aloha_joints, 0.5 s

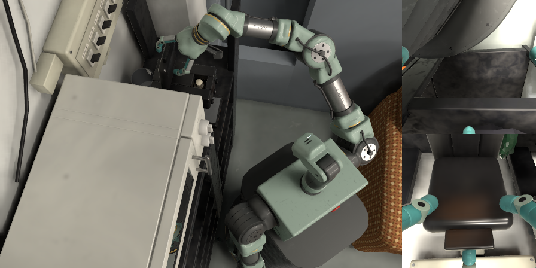R joints 135 0 -103 54 -73 82 107, 567 123 1482, 41 46 -79, -34 88 34, 80, tips 0 -48 147, 41 24 147, -41 24 146. L joints -22 7 -11 48 3 -22 2, 49 243 468, 12 1 -99, -94 32 -11, 142, tips 0 82 147, 71 -41 147, -71 -41 147. Torso joints 490. Camera -36 332 2484, 32 -13 -94, -55 -83 -7
[-0.389, 0.114, -0.196, 0.843, 0.061, -0.376, 0.027, 1.00, 0.000, 0.082, 0.147, 0.071, -0.041, 0.147, -0.071, -0.041, 0.147, 2.364, 0.004, -1.805, 0.949, -1.278, 1.423, 1.867, 0.56, 0.000, -0.048, 0.147, 0.041, 0.024, 0.147, -0.041, 0.024, 0.146, 0.490]

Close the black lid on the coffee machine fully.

[-0.389, 0.114, -0.196, 0.843, 0.061, -0.376, 0.027, 1.00, 0.000, 0.082, 0.147, 0.071, -0.041, 0.147, -0.071, -0.041, 0.147, 2.361, 0.020, -1.804, 0.990, -1.281, 1.397, 1.900, 0.56, 0.000, -0.047, 0.146, 0.041, 0.024, 0.146, -0.042, 0.024, 0.146, 0.490]
